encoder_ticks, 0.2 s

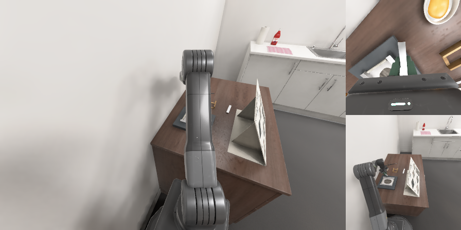R joints -23 55 58 0 67 -34, 672 190 66, 0 0 -100, 84 -55 0, 16. Torso joints 461. Base. Head 22 42. Camera -90 33 660, 69 28 -67, 38 -93 0
1786,2677,2707,2047,2810,1665,16,461,0,0,2048,2299,2526

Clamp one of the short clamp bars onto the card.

1776,2660,2741,2047,2794,1775,0,461,0,0,2048,2300,2527
